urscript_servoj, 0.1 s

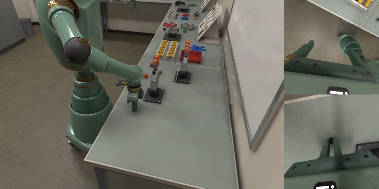R joints 83 63 -118 103 -124 63 -144, 387 -356 15, 0 1 -100, 9 100 1, 14. L joints -33 79 57 128 150 -142 86, 292 437 304, 0 0 -100, 0 -100 0, 110. Torso joints 370. Base. Camera 491 -1131 711, -7 79 -61, 100 8 0
servoj([1.4518, 1.0941, -2.0657, 1.8044, -2.1647, 1.0937, -2.5155]) # right
rq_move(223) # right
servoj([-0.5681, 1.3852, 0.9937, 2.2398, 2.6197, -2.4706, 1.5065]) # left
rq_move(0) # left
set_torso([0.370])
set_base([0.000, 0.000, 0.0000])

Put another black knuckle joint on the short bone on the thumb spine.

servoj([1.5080, 1.1382, -2.0586, 1.8698, -2.1745, 1.1552, -2.5155]) # right
rq_move(254) # right
servoj([-0.5686, 1.3838, 0.9953, 2.2408, 2.6211, -2.4725, 1.5078]) # left
set_base([0.000, 0.000, -0.0004])
